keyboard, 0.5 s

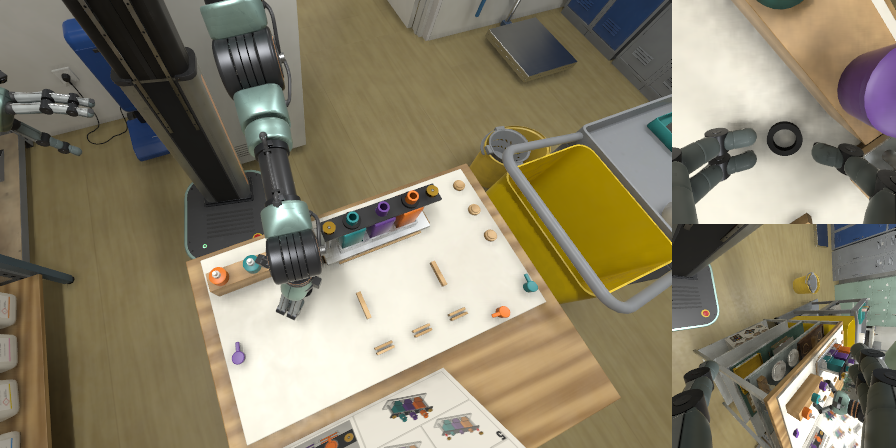R -477 496 392, 74 65 17, 64 -76 11, 126, tips 0 -75 146, 12 74 147, -12 74 147. L -40 660 124, 0 100 0, 39 0 92, 48, tips 0 33 129, 12 -32 130, -12 -32 131. Base. Camera 692, 5 92 38, 100 -5 0

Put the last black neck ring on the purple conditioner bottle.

L> d1 f18 s1 x1
